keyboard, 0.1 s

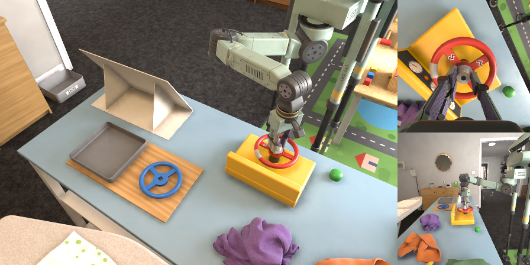R 248 763 638, 0 100 0, 93 0 36, 27. Base. Camera 890, -2 74 67, 100 2 0

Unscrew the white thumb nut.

> a1 q13 x10
